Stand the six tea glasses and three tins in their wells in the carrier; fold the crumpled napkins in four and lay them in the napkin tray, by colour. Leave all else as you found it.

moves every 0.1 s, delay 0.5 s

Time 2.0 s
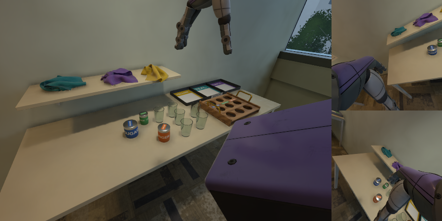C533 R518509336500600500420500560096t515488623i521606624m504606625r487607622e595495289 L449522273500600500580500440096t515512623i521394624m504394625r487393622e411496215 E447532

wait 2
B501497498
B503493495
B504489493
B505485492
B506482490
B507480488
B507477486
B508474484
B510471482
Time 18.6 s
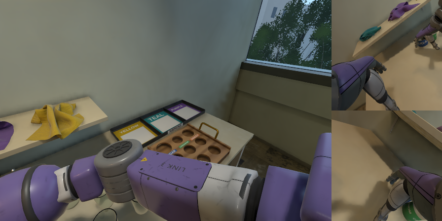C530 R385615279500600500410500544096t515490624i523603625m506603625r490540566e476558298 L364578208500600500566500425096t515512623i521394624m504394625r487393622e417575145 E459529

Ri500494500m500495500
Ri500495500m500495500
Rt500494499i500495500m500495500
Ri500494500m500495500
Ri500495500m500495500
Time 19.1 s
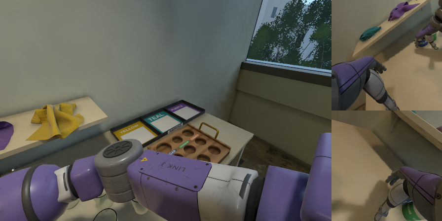C530 R385615279500600500410500544084t515497625i524596625m506597625r490540566e476558298 L364578208500600500566500425096t515512623i521394624m504394625r487393622e417575145 E459529

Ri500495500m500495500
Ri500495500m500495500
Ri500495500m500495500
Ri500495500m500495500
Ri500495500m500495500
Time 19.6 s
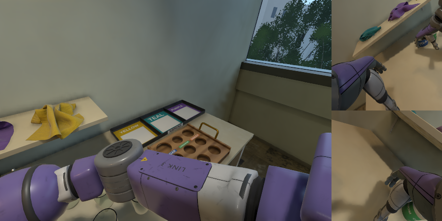C530 R385615280500600500410500544080t515492624i524586625m506589625r490540566e476558298 L364578208500600500566500425096t515512623i521394624m504394625r487393622e417575145 E459529

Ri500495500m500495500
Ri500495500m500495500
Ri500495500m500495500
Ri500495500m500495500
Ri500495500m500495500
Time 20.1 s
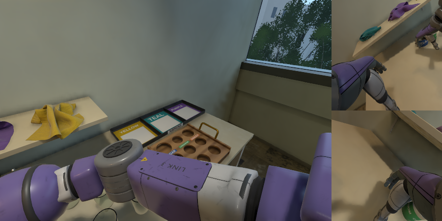C530 R385615280500600500410500544074t515492624i524579625m506581625r490540566e476558298 L364578208500600500566500425096t515512623i521394624m504394625r487393622e417575145 E459529

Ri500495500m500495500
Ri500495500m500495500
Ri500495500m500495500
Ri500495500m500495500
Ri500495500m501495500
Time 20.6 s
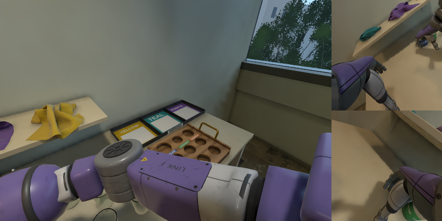C530 R385615279500600500410500544066t515492624i524571625m506573625r490540566e476558298 L364578208500600500566500425096t515512623i521394624m504394625r487393622e417575145 E459529

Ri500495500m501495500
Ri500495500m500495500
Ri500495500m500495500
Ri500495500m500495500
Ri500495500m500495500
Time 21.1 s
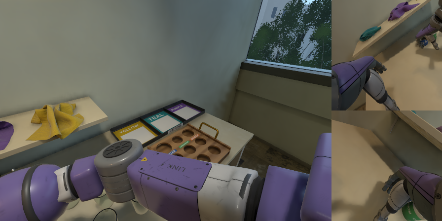C530 R385615279500600500410500544057t515492624i524563625m506565625r490540566e476558298 L364578208500600500566500425096t515512623i521394624m504394625r487393622e417575145 E459529

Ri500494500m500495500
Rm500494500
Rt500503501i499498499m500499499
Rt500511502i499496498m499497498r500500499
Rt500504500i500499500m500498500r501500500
